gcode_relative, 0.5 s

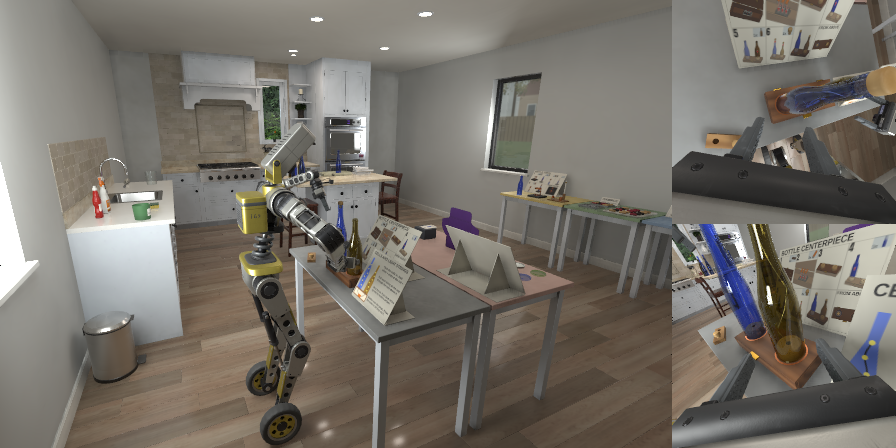R 345 -168 165, 64 71 -29, 75 -67 0, 85. L 392 195 340, 28 -36 -89, -44 -87 21, 54. Base. Camera -366 -1578 777, 40 88 -26, 91 -42 0

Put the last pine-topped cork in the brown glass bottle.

T2 G91 G1 X-22.2 Y69.5 Z-113.8 A0.8 B3.9 C11.1 S55.0
